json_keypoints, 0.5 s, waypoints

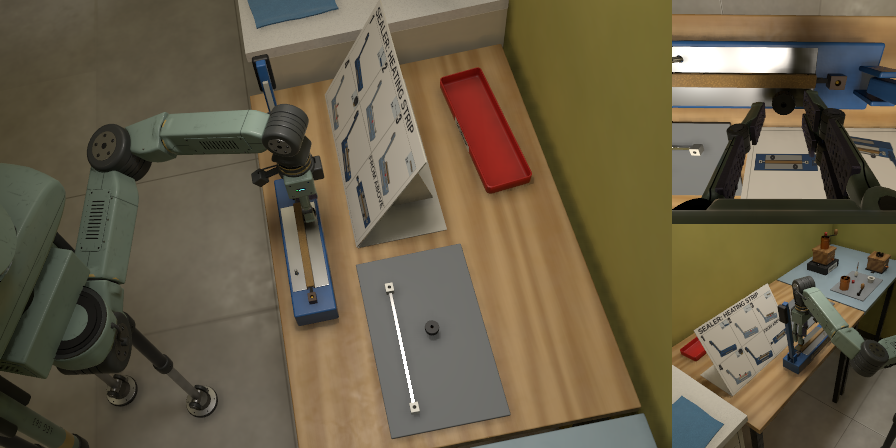R 534 367 110, 0 0 -100, -37 93 0, 40. Base. Camera 891 -338 1351, -20 46 -86, 97 21 -12
{"arm": {"points": [533.0, 367.0, 229.8, 544.8, 338.8, 109.9, 522.5, 394.5, 109.7]}, "base": [0.0, 0.0, 0.000]}

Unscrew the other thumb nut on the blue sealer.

{"arm": {"points": [534.1, 365.4, 208.5, 540.5, 335.8, 88.6, 528.1, 394.5, 88.5]}}
